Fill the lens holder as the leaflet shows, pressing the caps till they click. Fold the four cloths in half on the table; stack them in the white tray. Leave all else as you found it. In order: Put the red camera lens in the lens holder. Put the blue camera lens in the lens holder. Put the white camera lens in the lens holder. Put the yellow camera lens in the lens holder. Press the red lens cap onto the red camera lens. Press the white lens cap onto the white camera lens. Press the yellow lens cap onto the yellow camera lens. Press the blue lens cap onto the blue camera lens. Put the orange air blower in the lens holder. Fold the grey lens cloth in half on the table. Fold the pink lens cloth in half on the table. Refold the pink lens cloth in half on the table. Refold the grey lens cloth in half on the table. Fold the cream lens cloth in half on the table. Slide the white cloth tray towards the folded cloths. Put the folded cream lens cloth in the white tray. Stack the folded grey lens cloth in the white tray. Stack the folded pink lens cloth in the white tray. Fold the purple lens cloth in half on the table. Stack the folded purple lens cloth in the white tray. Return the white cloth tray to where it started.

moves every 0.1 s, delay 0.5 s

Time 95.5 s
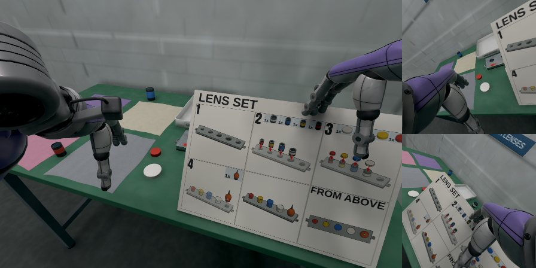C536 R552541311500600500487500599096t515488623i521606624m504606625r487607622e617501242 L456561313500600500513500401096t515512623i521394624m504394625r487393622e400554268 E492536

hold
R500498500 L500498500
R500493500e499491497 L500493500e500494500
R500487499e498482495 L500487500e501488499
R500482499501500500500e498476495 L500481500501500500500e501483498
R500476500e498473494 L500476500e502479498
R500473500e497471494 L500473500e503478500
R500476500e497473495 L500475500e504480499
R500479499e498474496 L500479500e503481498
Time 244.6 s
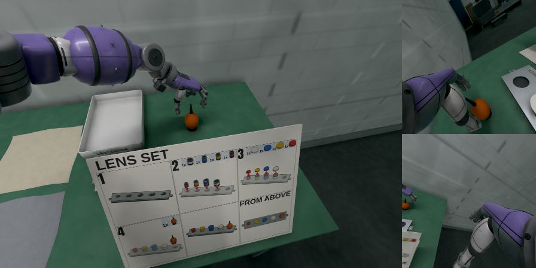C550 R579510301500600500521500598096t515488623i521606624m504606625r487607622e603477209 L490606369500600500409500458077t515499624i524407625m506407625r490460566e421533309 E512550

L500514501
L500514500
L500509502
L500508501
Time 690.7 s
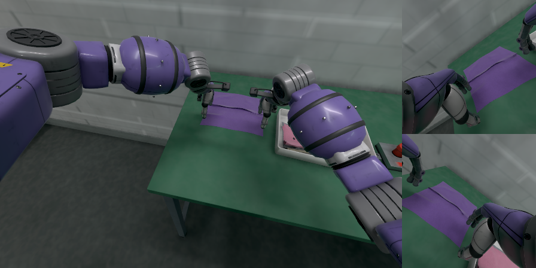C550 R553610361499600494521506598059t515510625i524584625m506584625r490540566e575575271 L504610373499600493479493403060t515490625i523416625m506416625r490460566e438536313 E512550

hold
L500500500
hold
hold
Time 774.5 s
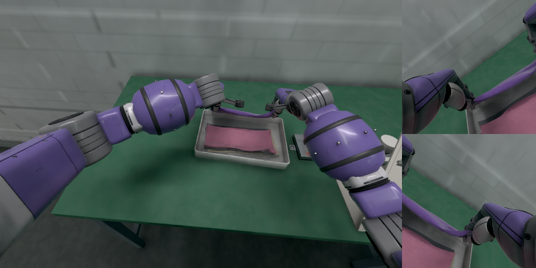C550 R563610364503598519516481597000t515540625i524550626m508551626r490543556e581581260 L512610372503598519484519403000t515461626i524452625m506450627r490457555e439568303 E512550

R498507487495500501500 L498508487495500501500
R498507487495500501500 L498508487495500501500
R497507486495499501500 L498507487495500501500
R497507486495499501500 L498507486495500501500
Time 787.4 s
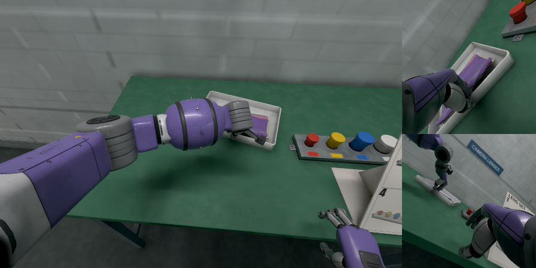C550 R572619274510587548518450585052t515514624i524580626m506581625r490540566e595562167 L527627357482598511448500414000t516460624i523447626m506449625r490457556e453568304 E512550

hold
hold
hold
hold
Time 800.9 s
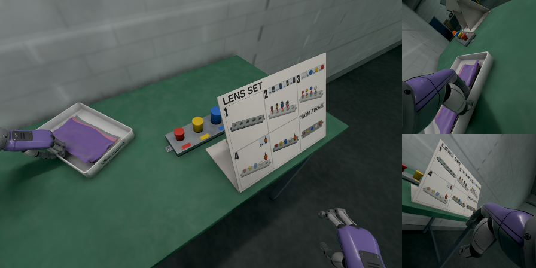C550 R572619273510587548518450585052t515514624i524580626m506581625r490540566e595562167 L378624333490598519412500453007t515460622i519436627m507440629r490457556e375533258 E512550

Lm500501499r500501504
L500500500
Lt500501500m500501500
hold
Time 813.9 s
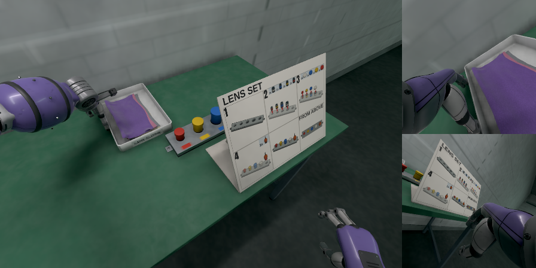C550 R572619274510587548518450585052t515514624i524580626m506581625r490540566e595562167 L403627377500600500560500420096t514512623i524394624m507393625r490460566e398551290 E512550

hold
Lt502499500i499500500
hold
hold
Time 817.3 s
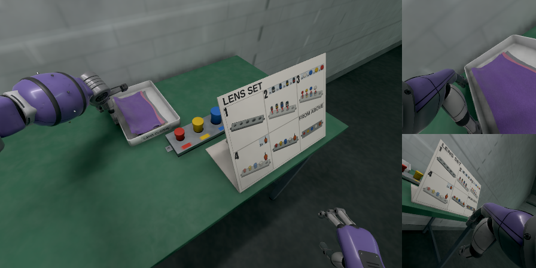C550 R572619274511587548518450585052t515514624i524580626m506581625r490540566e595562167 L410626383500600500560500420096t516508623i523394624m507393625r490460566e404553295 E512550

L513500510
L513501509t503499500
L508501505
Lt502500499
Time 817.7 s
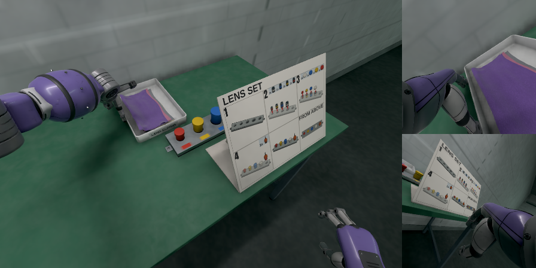C550 R572619274511587548518450585052t515514624i524580626m506581625r490540566e595562167 L416626387500600500560500420096t516508623i523394624m507393625r490460566e410554298 E512550

hold
Lt502501500
hold
hold
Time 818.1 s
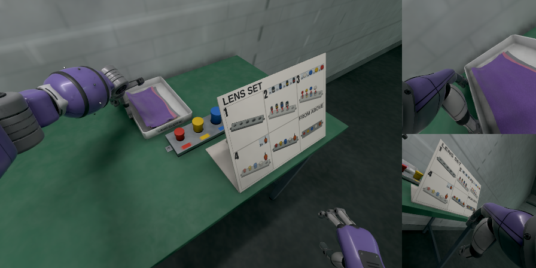C550 R572619274510587548518450585052t515514624i524580626m506581625r490540566e595562167 L421627390500600500560500420096t517508623i524394624m507393625r490460566e415555301 E512550

hold
hold
hold
hold
hold
hold
hold
hold
hold
hold
hold
hold
hold
hold
hold
Lt501500500
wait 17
L497498496
L493496491
L490495488t499502500
L490494487t498504500
L494489482500503500500e475489487
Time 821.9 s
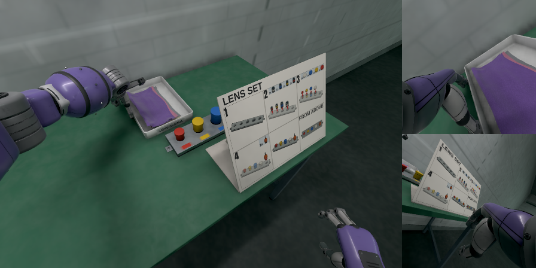C550 R572619274510587548518450585052t515514624i524580626m506581625r490540566e595562167 L421627390500600500560500420096t517508623i524394624m507393625r490460566e415555301 E512550

L497483477500507500500
L498480475500510500500
L499480475499510500500
L499479475499509500500
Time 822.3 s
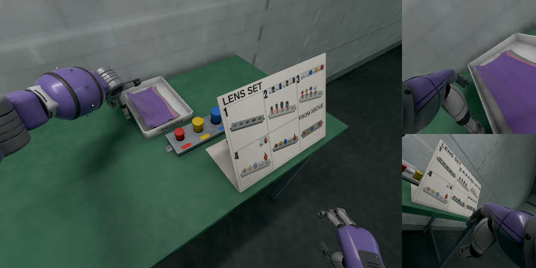C550 R572619274510587549518450585052t515514624i524580626m506581625r490540566e595562167 L417625386500600500560500420096t517510623i524394624m507393625r490460566e408553297 E512550

L500479474499510500500
L502482471499511499500
L505485468499511499500
L506486465500511500500
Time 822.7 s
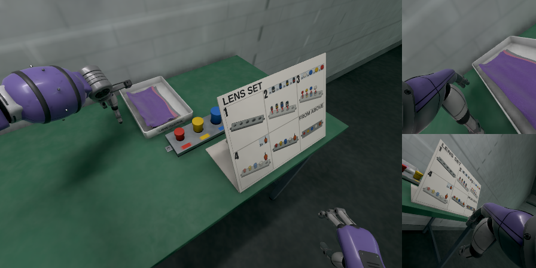C550 R572619274510587549518450585052t515514624i524580626m506581625r490540566e595562167 L416617376500600500550501413096t516512623i524394624m507393625r490460566e395547289 E512550

L506487466500512500500
L506487466499512500500
L507488467499512499500
L507488466499512499500
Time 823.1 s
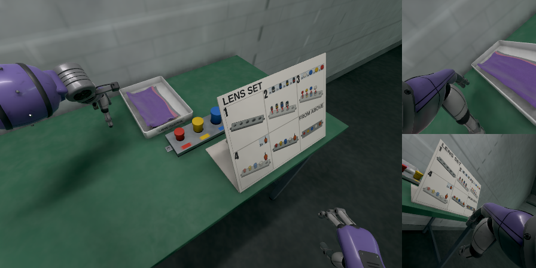C550 R572619274510587549518450585052t515514624i524580626m506581625r490540566e595562167 L417609363500600500536500407096t516512623i524394624m507393625r490460566e385541278 E512550

L507488467499511500500
L509490467499511500500
L510493466500511500500
L510494465500511500500
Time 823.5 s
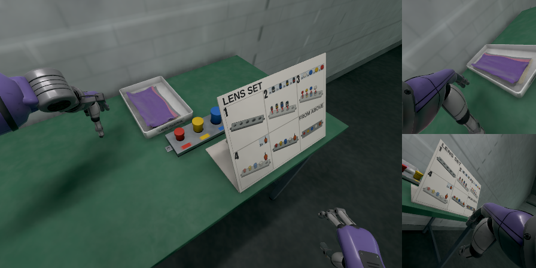C550 R572619274510587549518450585052t515514624i524580626m506581625r490540566e595562167 L420603348500600500519501402096t516512623i524394624m507393625r490460566e378535267 E512550

L510495466499511499500
L511495466499511499500e496488476
L510495468499510500500e497491477
L506496480500507500500
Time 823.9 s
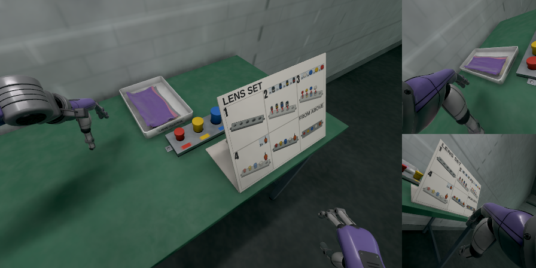C550 R572619274510587548518450585052t515514624i524580626m506581625r490540566e595562167 L423599334499600501503501400096t516512623i524394624m507393625r490460566e374529256 E512550

L502499493
hold
hold
hold
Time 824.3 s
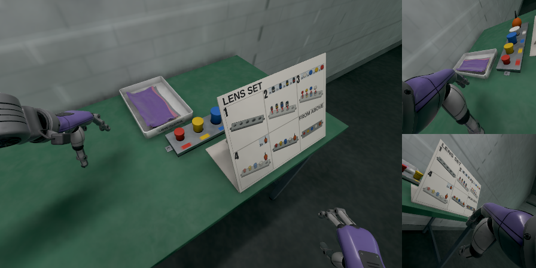C550 R572619274510587548518450585052t515514624i524580626m506581625r490540566e595562167 L428596319499600500487500401096t516512623i524394624m507393625r490460566e373523246 E512550

hold
hold
hold
hold
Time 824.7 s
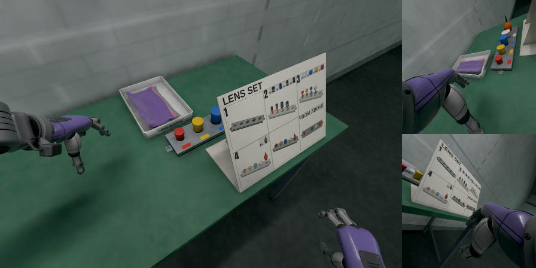C550 R572619273510587548518450585052t515514624i524580626m506581625r490540566e595562166 L428596317500600500484500401096t516512623i524394624m507393625r490460566e372522244 E512550

hold
hold
hold
hold
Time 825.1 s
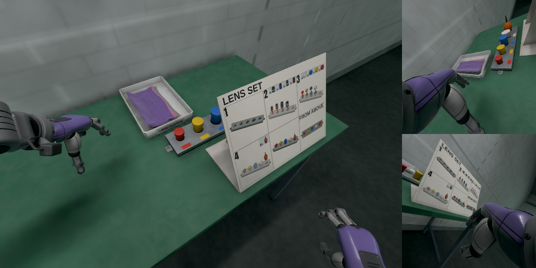C550 R572619273510587548518450585052t515514624i524580626m506581625r490540566e595562166 L428596317500600500485500401096t516512623i524394624m507393625r490460566e372522244 E512550

hold
hold
hold
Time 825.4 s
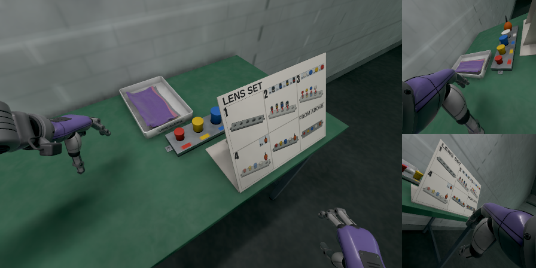C550 R572619273510587548518450585052t515514624i524580626m506581625r490540566e595562167 L428596317500600500485500401096t516512623i524394624m507393625r490460566e372522244 E512550

hold
hold
hold
hold
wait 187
done
